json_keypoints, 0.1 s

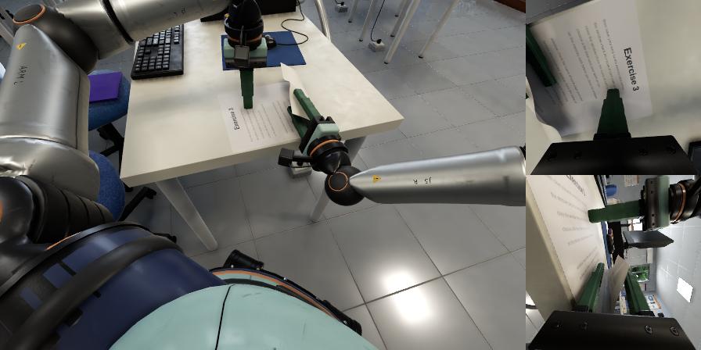R 488 168 777, 70 72 0, 17 -16 97, 34. L 462 279 753, 0 2 -100, -56 83 1, 0. Camera 102 35 1082, 49 27 -83, 49 -87 0
{"right": {"points": [404.8, 81.6, 777.8, 483.9, 171.8, 751.2, 492.9, 163.4, 803.5]}, "left": {"points": [462.6, 277.2, 873.1, 456.6, 287.3, 753.2, 467.9, 270.8, 752.9]}}

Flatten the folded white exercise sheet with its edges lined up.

{"right": {"points": [406.2, 81.1, 789.5, 480.2, 176.5, 757.1, 499.4, 157.9, 821.5]}, "left": {"points": [463.0, 277.3, 870.0, 456.7, 288.0, 750.3, 468.1, 271.3, 749.9]}}
